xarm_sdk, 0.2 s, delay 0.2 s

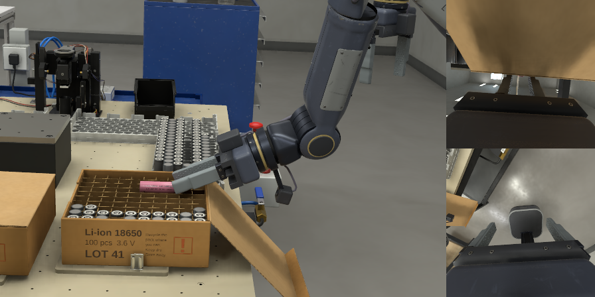R 444 40 228, 0 0 -100, 0 -100 0, 110. L 534 468 89, 64 65 -40, -71 70 0, 33. Camera -224 1207 480, 64 -71 -30, -73 -68 5
right.set_servo_cartesian([444.1, 39.9, 228.5, 179.9, 0.1, 0.0])
right.set_gripper_position(850)
left.set_servo_cartesian([533.7, 467.7, 89.0, -180.0, 66.5, -134.5])
left.set_gripper_position(255)

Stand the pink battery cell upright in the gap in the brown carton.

right.set_servo_cartesian([443.9, 39.7, 228.6, 180.0, 0.1, 0.0])
left.set_servo_cartesian([534.6, 469.3, 84.3, -180.0, 66.5, -134.5])
left.set_gripper_position(0)
